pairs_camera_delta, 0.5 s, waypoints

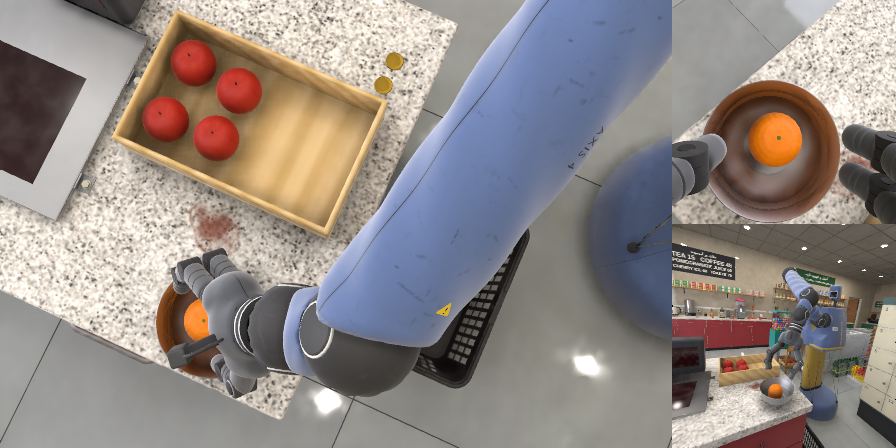R -152 118 819, -44 11 89, -30 -95 -3, 84, tips 0 -54 177, 15 51 178, -15 53 178. Camera 965, 0 -13 -99

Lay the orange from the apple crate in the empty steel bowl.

position x=+13 y=-4 z=-33 rotation rx=+0.3 ry=+0.3 rz=+0.1 grip=+26 thumb thumb_x=+0 thumb_y=-13 thumb_z=+0 index index_x=+0 index_y=+14 index_z=+0 middle middle_x=+0 middle_y=+13 middle_z=+0
